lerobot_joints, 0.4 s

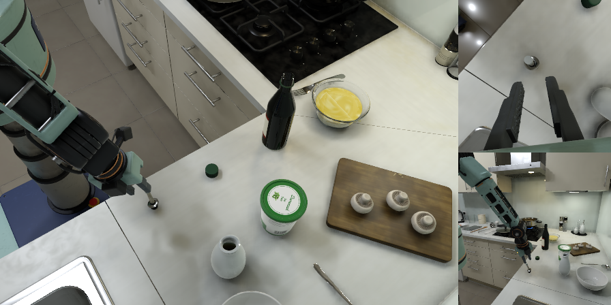R joints 100 62 25 96 -17 20 -130, 171 -577 86, 28 -8 -96, 80 -53 28, 26. Torso joints 380. Camera 95 -973 794, 34 44 -83, 82 -58 3
{"j1.pos": 100.0, "j2.pos": 61.6, "j3.pos": 24.7, "j4.pos": 96.0, "j5.pos": -16.9, "j6.pos": 20.2, "j7.pos": -130.4, "grip.pos": 33, "t1.pos": 380.0}

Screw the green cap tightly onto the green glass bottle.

{"j1.pos": 97.0, "j2.pos": 67.2, "j3.pos": 22.9, "j4.pos": 92.6, "j5.pos": -17.7, "j6.pos": 17.4, "j7.pos": -129.3, "grip.pos": 33, "t1.pos": 380.0}
